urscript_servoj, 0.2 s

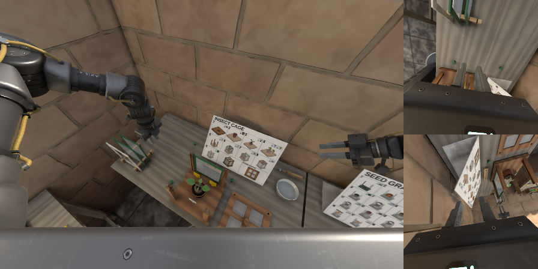R joints 70 95 -84 106 -44 31 -131, 407 -488 364, 35 62 -70, -87 50 1, 38. L joints 104 26 -127 104 -60 2 -134, 518 237 286, 4 5 -100, 87 -50 1, 22. Torso joints 941. Base. Head 0 52. Camera 125 0 830, 62 0 -79, 0 -100 0
servoj([1.2292, 1.6650, -1.4659, 1.8524, -0.7698, 0.5450, -2.2801]) # right
rq_move(166) # right
servoj([1.8139, 0.4512, -2.2115, 1.8228, -1.0406, 0.0343, -2.3430]) # left
rq_move(204) # left
set_torso([0.941])
set_base([0.000, 0.000, 0.0000])
set_head([0.0008, 0.9062])

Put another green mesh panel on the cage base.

servoj([1.7928, 0.5231, -2.2099, 1.7818, -1.1130, -0.0513, -2.4484]) # left
set_base([0.000, 0.000, 0.0005])
